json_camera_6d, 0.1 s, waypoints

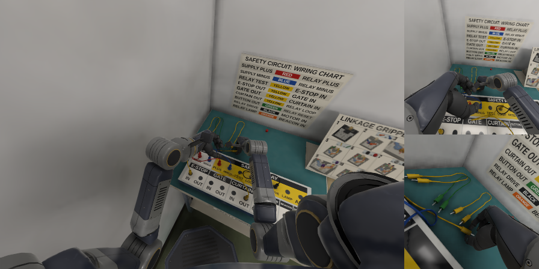R 194 90 814, -9 61 79, 12 -78 61, 6, tips 15 32 125, 15 63 126, 7 44 74, -10 40 66, -21 39 59. L 61 58 536, 64 52 57, -9 78 -62, 25, tips 15 -27 124, 24 -66 125, 6 -67 125, -10 -40 66, -22 -39 59. Base. Head -11 52. Camera 708, 0 -62 -78
{"right": {"position": [0.194, 0.090, 0.814], "rotation": [-0.989, -0.146, 0.001, 0.116, -0.782, 0.612], "gripper": 0.006, "thumb": [0.015, 0.032, 0.125], "index": [0.015, 0.063, 0.126], "middle": [0.007, 0.044, 0.074], "ring": [-0.010, 0.040, 0.066], "little": [-0.021, 0.039, 0.059]}, "left": {"position": [0.061, 0.058, 0.536], "rotation": [0.765, -0.346, -0.544, -0.087, 0.780, -0.619], "gripper": 0.025, "thumb": [0.015, -0.027, 0.124], "index": [0.024, -0.066, 0.125], "middle": [0.006, -0.067, 0.125], "ring": [-0.010, -0.040, 0.066], "little": [-0.022, -0.039, 0.059]}, "base": [0.000, 0.000, 0.000], "head": [-0.192, 0.899]}

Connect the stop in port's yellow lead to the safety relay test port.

{"right": {"position": [0.194, 0.094, 0.817], "rotation": [-0.989, -0.145, 0.001, 0.115, -0.777, 0.619], "gripper": 0.000, "thumb": [0.015, 0.037, 0.124], "index": [0.016, 0.056, 0.125], "middle": [0.007, 0.044, 0.074], "ring": [-0.010, 0.040, 0.066], "little": [-0.021, 0.039, 0.059]}, "left": {"position": [0.062, 0.057, 0.538], "rotation": [0.766, -0.343, -0.543, -0.092, 0.779, -0.620], "gripper": 0.025, "thumb": [0.015, -0.027, 0.124], "index": [0.023, -0.067, 0.125], "middle": [0.006, -0.066, 0.125], "ring": [-0.010, -0.040, 0.066], "little": [-0.022, -0.039, 0.060]}, "base": [0.000, 0.000, 0.000], "head": [-0.190, 0.898]}
